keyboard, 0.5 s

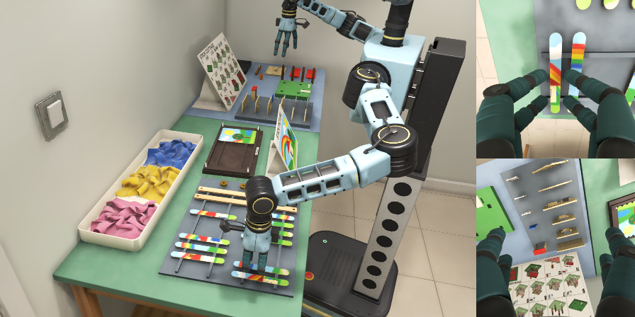R 217 477 1572, 0 100 0, -48 0 -88, 112, tips 19 -66 131, 19 66 131, -19 66 131, -19 -66 131. L 61 726 612, 0 100 0, 20 0 98, 19, tips 18 18 131, 19 -18 131, -19 -17 131, -19 18 131. Base. Camera 798, 1 56 83, 100 -2 0

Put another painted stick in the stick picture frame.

L> d2 f27 s2
